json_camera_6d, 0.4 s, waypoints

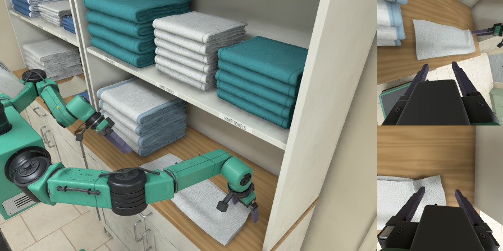R 186 278 966, 23 65 72, 62 48 -63, 79. L -232 92 1092, 67 70 25, 46 -13 -88, 61. Camera 810, 0 -84 -55
{"right": {"position": [0.186, 0.278, 0.966], "rotation": [0.754, -0.588, 0.292, 0.615, 0.478, -0.627], "gripper": 0.079}, "left": {"position": [-0.232, 0.092, 1.092], "rotation": [0.583, -0.701, 0.410, 0.461, -0.130, -0.878], "gripper": 0.061}}

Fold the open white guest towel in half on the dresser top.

{"right": {"position": [0.175, 0.266, 0.956], "rotation": [0.757, -0.581, 0.299, 0.623, 0.504, -0.599], "gripper": 0.079}, "left": {"position": [-0.232, 0.092, 1.092], "rotation": [0.583, -0.701, 0.410, 0.461, -0.130, -0.878], "gripper": 0.061}}
